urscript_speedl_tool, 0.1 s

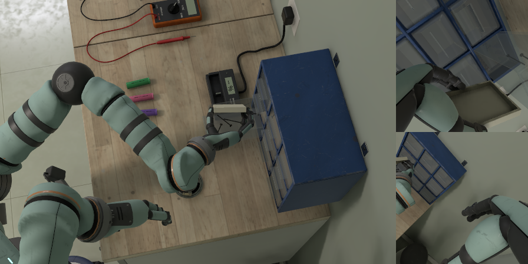R -102 943 207, 0 100 0, 98 0 19, 81, tips 13 -10 103, 18 89 104, 3 89 105. L 70 1187 506, 6 27 96, -100 -2 7, 62, tips 13 -4 105, 18 -75 106, 4 -81 105. Camera 1427, 0 93 36, 100 0 0

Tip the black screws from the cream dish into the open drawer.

speedl(in_tool([0.000, 0.000, 0.000, 0.00, 0.00, 0.00]), a=5) # right
rq_move(0) # right
set_thumb([0.000, 0.000, 0.000]) # right
set_index([0.000, 0.000, 0.000]) # right
set_middle([0.000, 0.000, 0.000]) # right
speedl(in_tool([0.000, 0.000, 0.000, 0.00, 0.00, 0.00]), a=5) # left
rq_move(106) # left
set_thumb([0.000, 0.000, 0.000]) # left
set_index([0.000, 0.000, 0.000]) # left
set_middle([0.000, 0.000, 0.000]) # left
